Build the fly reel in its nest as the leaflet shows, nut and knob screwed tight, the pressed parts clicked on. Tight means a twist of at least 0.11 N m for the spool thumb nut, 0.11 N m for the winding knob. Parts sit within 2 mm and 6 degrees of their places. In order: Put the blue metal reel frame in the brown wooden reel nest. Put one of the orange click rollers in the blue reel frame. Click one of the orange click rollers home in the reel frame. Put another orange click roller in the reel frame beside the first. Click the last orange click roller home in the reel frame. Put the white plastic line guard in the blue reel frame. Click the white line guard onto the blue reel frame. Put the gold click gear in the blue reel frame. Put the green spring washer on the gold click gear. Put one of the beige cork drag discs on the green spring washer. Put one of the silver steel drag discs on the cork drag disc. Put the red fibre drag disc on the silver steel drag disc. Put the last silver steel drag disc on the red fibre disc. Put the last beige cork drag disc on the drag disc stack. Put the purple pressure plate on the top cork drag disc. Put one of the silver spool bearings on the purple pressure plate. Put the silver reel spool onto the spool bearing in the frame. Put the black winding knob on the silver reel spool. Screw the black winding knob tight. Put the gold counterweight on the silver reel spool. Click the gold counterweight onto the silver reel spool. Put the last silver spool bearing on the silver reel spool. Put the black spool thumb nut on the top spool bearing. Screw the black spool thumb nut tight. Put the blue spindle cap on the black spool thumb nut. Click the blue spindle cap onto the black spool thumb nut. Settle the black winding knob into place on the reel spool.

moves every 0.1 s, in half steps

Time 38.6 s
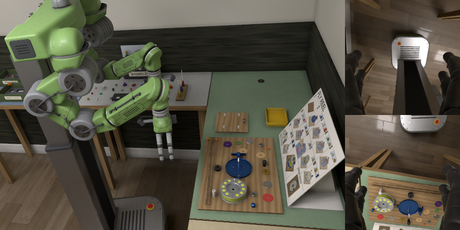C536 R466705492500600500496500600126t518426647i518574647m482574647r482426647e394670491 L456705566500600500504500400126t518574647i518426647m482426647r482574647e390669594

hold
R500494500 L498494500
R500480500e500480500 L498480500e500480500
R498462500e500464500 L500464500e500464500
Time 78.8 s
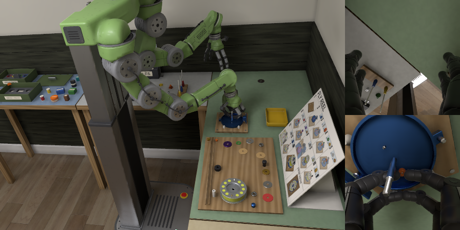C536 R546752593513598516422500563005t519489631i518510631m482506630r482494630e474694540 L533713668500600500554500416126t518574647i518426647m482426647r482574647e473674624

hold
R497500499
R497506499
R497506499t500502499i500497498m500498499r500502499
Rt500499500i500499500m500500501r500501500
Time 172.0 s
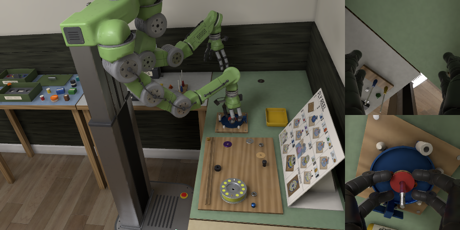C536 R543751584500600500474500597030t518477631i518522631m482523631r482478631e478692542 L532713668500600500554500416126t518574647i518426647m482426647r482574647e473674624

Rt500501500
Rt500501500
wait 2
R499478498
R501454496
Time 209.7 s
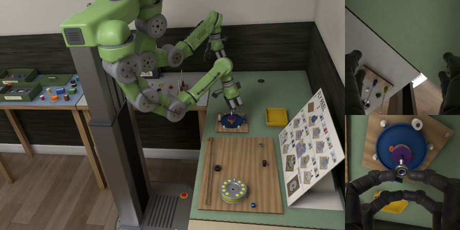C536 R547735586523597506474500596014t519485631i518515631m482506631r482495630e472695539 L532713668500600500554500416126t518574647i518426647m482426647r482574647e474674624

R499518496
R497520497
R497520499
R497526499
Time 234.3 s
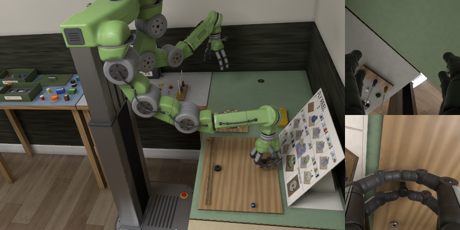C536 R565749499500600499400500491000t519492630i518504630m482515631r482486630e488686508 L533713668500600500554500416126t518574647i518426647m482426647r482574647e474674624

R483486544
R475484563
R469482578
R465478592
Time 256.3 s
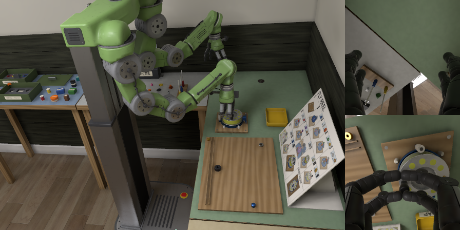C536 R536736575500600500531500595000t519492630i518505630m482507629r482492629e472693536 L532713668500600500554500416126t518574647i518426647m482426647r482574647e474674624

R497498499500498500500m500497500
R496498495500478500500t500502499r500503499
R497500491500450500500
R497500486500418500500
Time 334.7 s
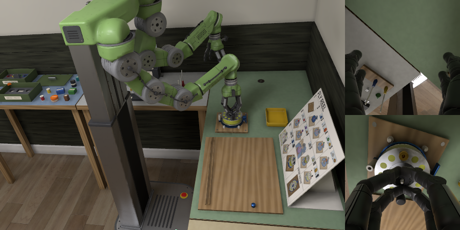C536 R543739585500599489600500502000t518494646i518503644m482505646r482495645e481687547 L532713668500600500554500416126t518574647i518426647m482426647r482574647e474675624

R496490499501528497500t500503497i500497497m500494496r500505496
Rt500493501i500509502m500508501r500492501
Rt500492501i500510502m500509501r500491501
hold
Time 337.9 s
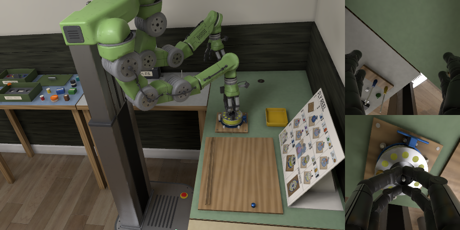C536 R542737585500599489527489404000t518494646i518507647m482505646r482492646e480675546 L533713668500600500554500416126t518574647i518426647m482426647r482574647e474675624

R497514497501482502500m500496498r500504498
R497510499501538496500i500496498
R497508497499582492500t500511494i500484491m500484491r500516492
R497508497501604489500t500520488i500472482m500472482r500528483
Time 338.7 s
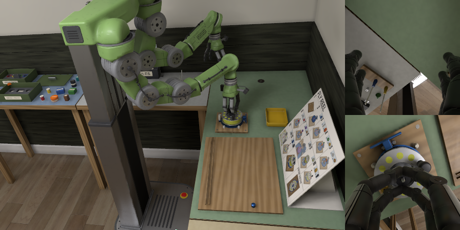C536 R542738585501599489438492422000t518496645i518505645m482504645r482494645e480679546 L532713668500600500554500416126t518574647i518426647m482426647r482574647e474675624

R497508497501608489500t500523487i500467479m500467479r500532480
R497508497501608489500
R497508497500608487500
R497508499498608488500t500523486
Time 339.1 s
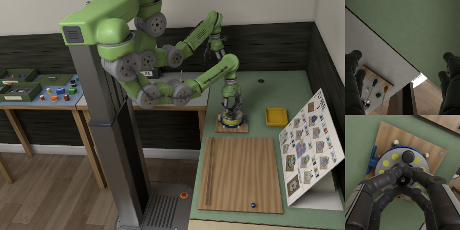C536 R543738585500599490403498477000t518495646i518505646m482504645r482495645e480681546 L532713668500600500554500416126t518574647i518426647m482426647r482574647e474675624

R497508499499608490500
R497508499501608489500
R497508497500610487500
R496508499499610490500t500526485
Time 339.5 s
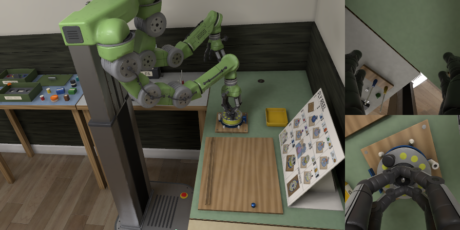C536 R543738585501599490419507558000t518493647i518502645m482506646r482499644e480683546 L532713668500600500554500416126t518574647i518426647m482426647r482574647e474675624

R496506499499610490500m500465477
R496506499501608489500t500527484r500526482
R496506501501602489500i500474481r500524483
R497506499500568494500
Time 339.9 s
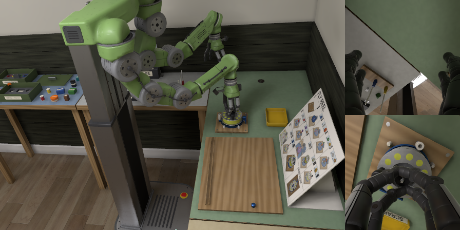C536 R542739585500599489480511597000t518491648i518499644m482508647r482502643e480685546 L532713668500600500554500416126t518574647i518426647m482426647r482574647e474675624

hold
Rm500461475
hold
R499504496t500528484i500475482m500461475r500522484
R499498498t500521489i500483489m500470482r500514491
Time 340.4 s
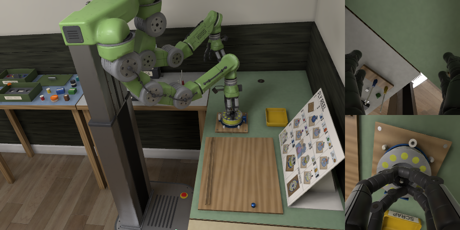C536 R542739585500599489491511599000t518491647i518500644m482510648r482502642e480685547 L532713668500600500554500416126t518574647i518426647m482426647r482574647e474675624

R497490499t500507495i500500498m500489493r500497499
Rt500495499i500512502m500503498r500485504
R497494499t500493500i500511501m500506498r500486504
Ri500509502m500506500
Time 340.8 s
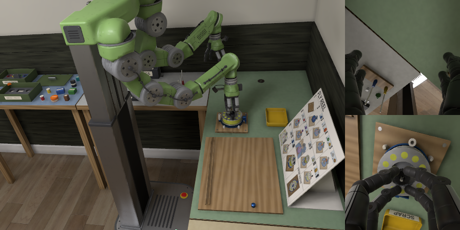C536 R542737585500599489492511599008t518487646i518511646m482512646r482489646e480684547 L533713668500600500554500416126t518574647i518426647m482426647r482574647e474675624

Ri500505501r500495501
R497496499t500501500i500501500m500500501r500499500
R497484499t500501500m500499500
R499474498m500499500
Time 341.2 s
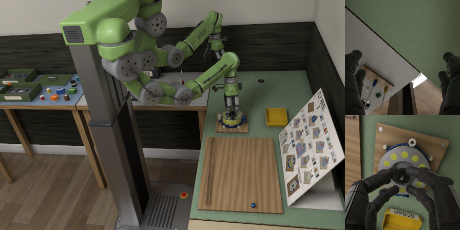C536 R542736585500599489492511599011t518487646i518513646m482514647r482486646e480684547 L532713668500600500554500416126t518574647i518426647m482426647r482574647e474675624

R497478499
hold
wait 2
Rt500497502i500503502m500503501r500497502
Rt500483505i500517505m500517504r500483505
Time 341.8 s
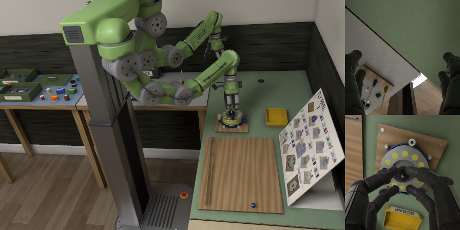C536 R542734585500599489492511599012t518486647i518514646m482514647r482486647e481683547 L532713668500600500554500416126t518574647i518426647m482426647r482574647e474675624

Rt500465505i500539505m500539505r500461505
Rt500450500i500548500m500551500r500452500
Rt500460496i500544495m500544495r500457495
Rt500476494
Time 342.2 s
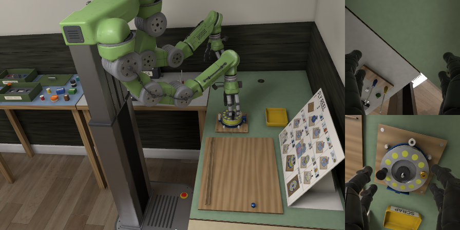C536 R542734585500599489492511599097t518442651i518555651m482557651r482445651e481683547 L532713668500600500554500416126t518574647i518426647m482426647r482574647e474675624

Rt500488496
hold
hold
R498478494t500500501
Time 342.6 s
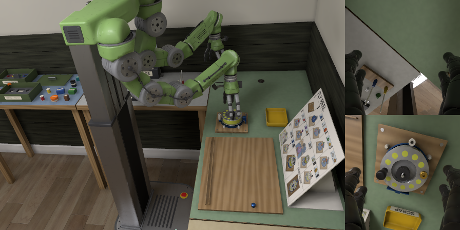C536 R542734585500599489492511599126t518424646i518574647m482574646r482427647e481683547 L532713668500600500554500416126t518574647i518426647m482426647r482574647e474675624

R497458486t500506500i500497500m500497500r500503500
R500454456501500497500t500512500i500491500m500491500r500508500
R499466422501498497500t500512500i500488500m500488500r500512500
R502486398503496497500t500510500i500489500m500488500r500511500
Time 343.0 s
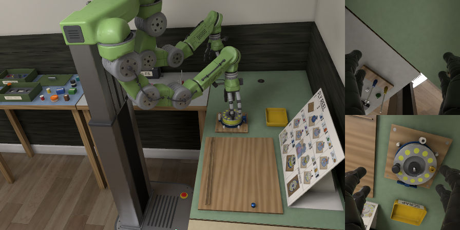C536 R543726577502599490492510599114t518435647i518565647m482565647r482435647e479683542 L533713668500600500554500416126t518574647i518426647m482426647r482574647e474675624

R503506387503494497500t500507500i500489500m500489500r500511500
R501520384501496497500t500506500i500489500m500488500r500511500
R502522386501496497500t500505500i500489500m500488500r500511500
R503522387501496497500t500506500i500489500m500488499r500511500
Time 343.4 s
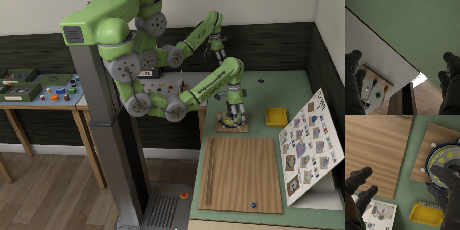C536 R544728553505600493489507599092t518444647i518552647m482551647r482449647e473689530 L532713668500600500554500416126t518574647i518426647m482426647r482574647e474675624

R503522387501496497500t500507500i500489495m500488493r500511495
R502522386501496497500t500508499i500488490m500488488r500511490
R502522386501494496500t500509499i500488485m500488486r500512485
R502522386501494496500t500509494i500489488m500489490r500511488
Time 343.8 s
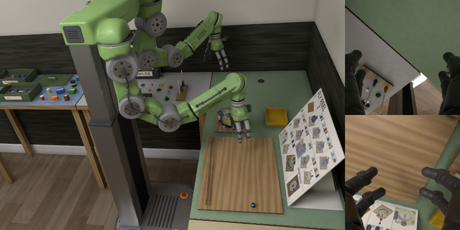C536 R545733530507600495485506599066t518454646i518535637m482534635r482464637e468694520 L532713668500600500554500416126t518574647i518426647m482426647r482574647e474675624

R503520387501496496500t500509491i500489493m500490495r500511493
R503520387503496497500t500509488i500490498m500491499r500510498
R503520387503496497500t500511490i500495500m500495500r500505500
R503520387501496496500t500510493i500495500m500495500r500505500
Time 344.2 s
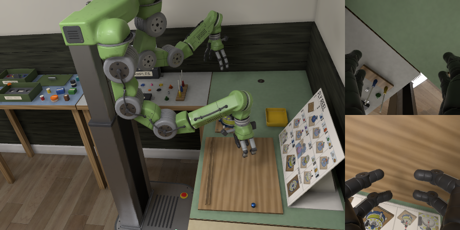C536 R546738506509600498482504598041t518467634i518524631m482523631r482476631e466696512 L532713668500600500554500416126t518574647i518426647m482426647r482574647e474675624

R503522387501496496500t500508497m500497500
R503520387503496495500t500507499m500498500
R503520387503496497500t500503499i500499499m500498499r500501499
R503520387501496496500t500505498i500493497m500493497r500507497
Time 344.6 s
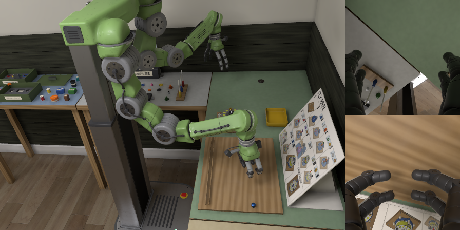C536 R547742483512599501479502598029t518477631i518521630m482520631r482479630e468696504 L532713668500600500554500416126t518574647i518426647m482426647r482574647e474675624

R501520390501496496500t500503500i500499500m500501500r500501500
R501518401501496497500t500502499i500496499m500497499r500504499
R501514415501496497500t500501501i500503502m500503502r500497502
R503512425501496497500t500500501m500502501
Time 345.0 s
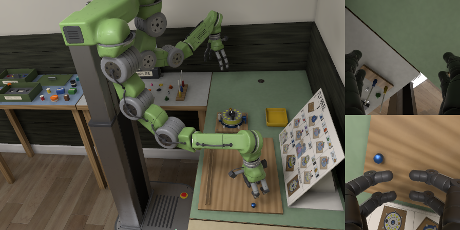C536 R548746464513599503476500597022t518479630i518518629m482518629r482482629e472693495 L532713668500600500554500416126t518574647i518426647m482426647r482574647e474675624

R502510436501498496500
R500504462
Rm500501500
hold
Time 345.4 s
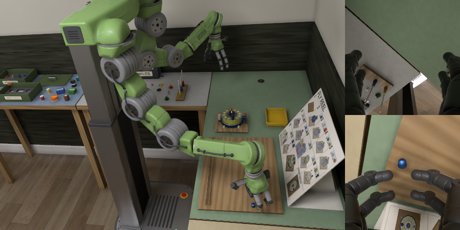C536 R549748453515599504475500597025t518479631i518520631m482520631r482480631e473692491 L532713668500600500554500416126t518574647i518426647m482426647r482574647e474675624

R498498501
hold
hold
hold
hold
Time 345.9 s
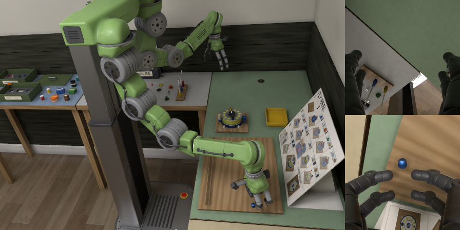C536 R549748453515599504475500597025t518479631i518520631m482520631r482480631e473692491 L532713668500600500554500416126t518574647i518426647m482426647r482574647e474675624

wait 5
R499500503
hold
hold
hold
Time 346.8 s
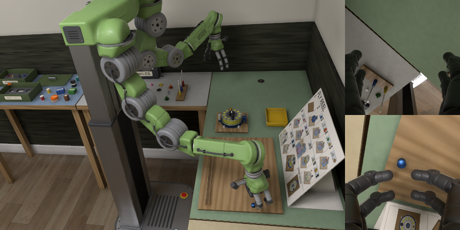C536 R549748453515599504475500597025t518479631i518520631m482520631r482480631e473692491 L532713668500600500554500416126t518574647i518426647m482426647r482574647e474675624

R496510499
R496522499501498502500
R496530499
R496528499
